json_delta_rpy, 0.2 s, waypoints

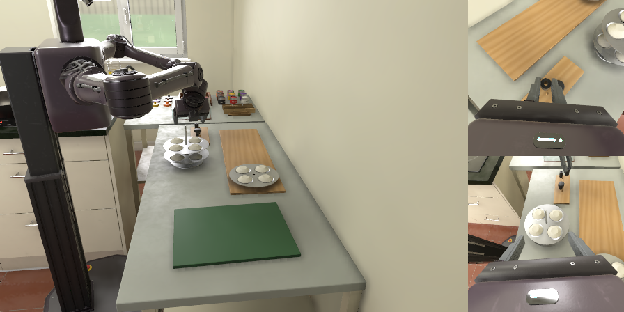R 404 -109 1073, 6 70 -71, 100 -9 0, 90. L 567 278 953, 26 -59 -76, -91 -41 0, 21. Base. Camera 112 -1256 1474, 34 84 -42, 93 -37 1

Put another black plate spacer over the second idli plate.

{"right": {"position": {"x": 0.0, "y": -0.3, "z": -0.1}, "rotation": {"roll": -0.3, "pitch": -0.2, "yaw": -0.1}}, "left": {"position": {"x": -46.9, "y": -82.8, "z": 36.3}, "rotation": {"roll": 0.4, "pitch": 0.2, "yaw": 0.5}, "grip": 0.10}, "base": {"forward": -0.1, "left": -0.2, "turn_left": 0.0}}
